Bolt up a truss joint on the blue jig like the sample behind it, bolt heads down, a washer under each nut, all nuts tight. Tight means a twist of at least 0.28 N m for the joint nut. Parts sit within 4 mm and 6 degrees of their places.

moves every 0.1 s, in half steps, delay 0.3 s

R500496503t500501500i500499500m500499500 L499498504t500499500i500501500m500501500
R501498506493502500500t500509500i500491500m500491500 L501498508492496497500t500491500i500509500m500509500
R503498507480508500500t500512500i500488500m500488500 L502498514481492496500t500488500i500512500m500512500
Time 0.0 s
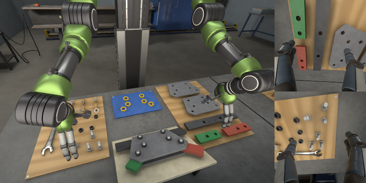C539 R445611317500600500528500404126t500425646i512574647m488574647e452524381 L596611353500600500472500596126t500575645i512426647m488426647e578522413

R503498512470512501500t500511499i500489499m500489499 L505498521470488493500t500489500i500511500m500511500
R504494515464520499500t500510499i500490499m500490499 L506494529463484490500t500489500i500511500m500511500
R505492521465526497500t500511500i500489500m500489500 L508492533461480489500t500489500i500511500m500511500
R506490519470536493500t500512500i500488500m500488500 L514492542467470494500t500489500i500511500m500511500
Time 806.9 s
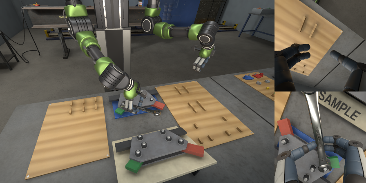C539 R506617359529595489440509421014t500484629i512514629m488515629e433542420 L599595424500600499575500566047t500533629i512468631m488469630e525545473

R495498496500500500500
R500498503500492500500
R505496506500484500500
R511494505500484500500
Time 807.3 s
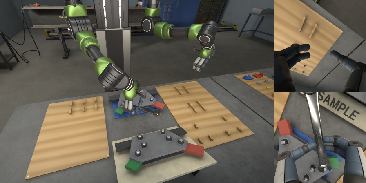C539 R506617359529595488439509421014t500484629i512514629m488515629e433542421 L599595424500600500575500566047t500533629i512468631m488469630e525545473

R513492502
R518490498
R520488497m500491495
R520484497
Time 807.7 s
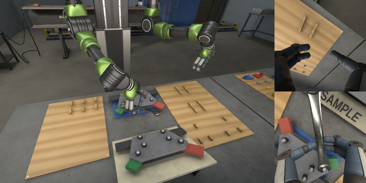C539 R507617359529595490444509417014t500484629i512515630m488515629e434542419 L599595423500600500575500566047t500533629i512468631m488469630e525545473

R518480498500498500500
R517472507500494500500
R520468524500488500500
R531472552500474500500
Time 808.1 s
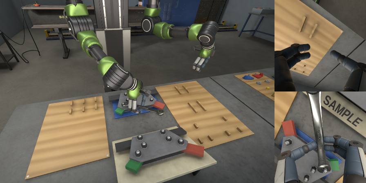C539 R510615359529595491445509417014t500484629i512515630m488516629e436541418 L599595424500600500575500566047t500533629i512468631m488469630e524545473

R543482578500464500500
R549494589500458500500
R546504587500458500500
R533516563500470500500
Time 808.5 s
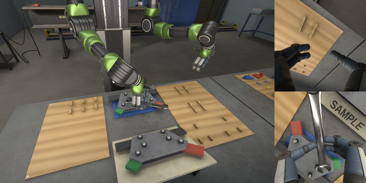C539 R515611363530595493453508412014t500484629i512515630m488516629e437541418 L599595424500600500575500566047t500533629i512468631m488469630e525545473

R518524537
R506520516
hold
R499504502
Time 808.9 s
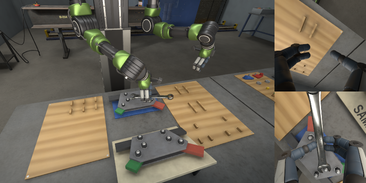C539 R522612376530595499471508405014t500484629i512515630m488516629e440540420 L599595424500600500575500566047t500533629i512468631m488469630e525545473

Rt500512493i500491495m500491496
hold
hold
R490498503500496497500
